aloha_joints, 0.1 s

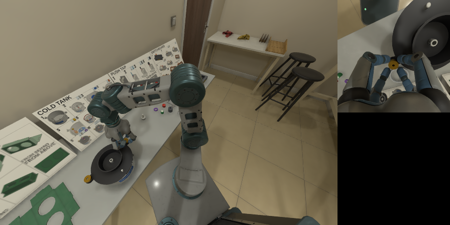R joints 32 -97 7 107 -1 67 11, 348 221 138, 0 0 -100, 59 80 0, 32, tips 0 -26 158, 26 0 157, 0 26 157, -26 0 158. Torso joints 562. Base. Camera 9 130 679, 58 -28 -77, -43 -90 0
[0.567, -1.687, 0.118, 1.859, -0.012, 1.164, 0.195, 0.20, 0.000, -0.026, 0.158, 0.026, 0.000, 0.157, 0.000, 0.026, 0.157, -0.026, 0.000, 0.158, 0.562, 0.000, 0.000, 0.000]

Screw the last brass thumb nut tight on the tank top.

[0.544, -1.665, 0.106, 1.874, -0.011, 1.163, -0.276, 0.20, 0.000, -0.026, 0.157, 0.026, 0.000, 0.157, 0.000, 0.026, 0.157, -0.025, 0.000, 0.158, 0.562, 0.000, 0.000, 0.000]
